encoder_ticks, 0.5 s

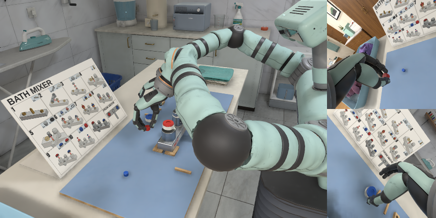R joints 125 40 -100 78 -114 66 -135, 666 -17 120, -1 0 -100, 99 14 -1, 61, tips 13 3 105, 20 76 105, 6 76 105. L joints 120 77 -78 113 122 -125 141, 545 251 204, 0 0 -100, -78 -63 0, 10, tips 13 -28 104, 20 -50 105, 5 -50 105. Torso joints 134. Base. Camera 264 759 587, 36 -79 -50, -92 -40 -3
3474,2502,909,2933,752,2801,512,61,13,3,105,20,76,105,6,76,105,3410,2927,1157,3335,3435,622,3654,10,13,-28,104,20,-50,105,5,-50,105,134,0,0,2048

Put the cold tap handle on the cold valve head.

3420,2490,881,2895,708,2772,579,62,13,2,105,20,76,105,5,76,105,3433,2870,1130,3322,3451,611,3715,0,13,-34,103,20,-48,105,5,-47,104,134,0,0,2048
